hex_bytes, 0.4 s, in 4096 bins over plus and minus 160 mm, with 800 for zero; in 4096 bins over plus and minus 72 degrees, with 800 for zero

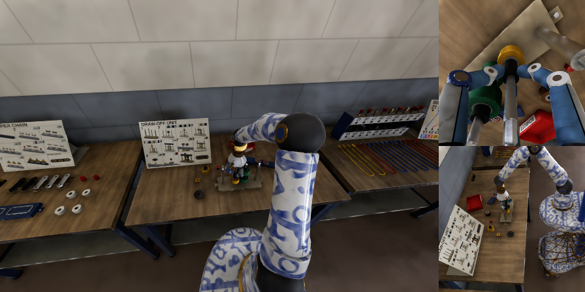R 89 652 488, 0 100 0, -44 0 90, 21, tips 0 -20 146, 15 8 146, -17 9 146. Base. Camera 1622, 0 68 73, 100 0 0

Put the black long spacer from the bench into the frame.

802801765800800800C0380077D80187B84D805790849804800800800
